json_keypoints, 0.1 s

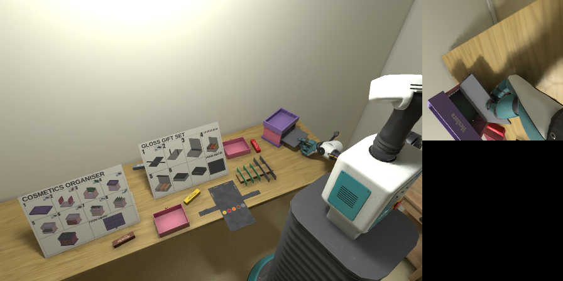R 502 -406 842, 96 27 0, 7 -28 -96, 0, tips 18 41 124, 19 56 125, 5 52 123, -10 40 66, -21 39 60. Base. Camera -179 667 1981, 60 -40 -69, -57 -82 -2
{"arm": {"points": [386.9, -438.2, 842.8, 501.7, -402.9, 851.8, 503.1, -408.5, 832.6], "thumb": [17.9, 40.7, 123.7], "index": [19.3, 55.7, 124.6], "middle": [5.1, 52.0, 123.1], "ring": [-9.9, 40.1, 66.0], "little": [-21.1, 39.5, 59.7]}, "base": [0.0, 0.0, 0.000]}

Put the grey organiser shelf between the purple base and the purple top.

{"arm": {"points": [390.4, -437.2, 842.8, 505.1, -401.9, 851.7, 506.6, -407.4, 832.6], "thumb": [18.9, 67.3, 110.9], "index": [19.6, 40.2, 117.9], "middle": [5.1, 43.5, 118.6], "ring": [-10.3, 40.3, 65.3], "little": [-20.8, 39.5, 59.7]}, "base": [-0.1, -0.1, 0.000]}
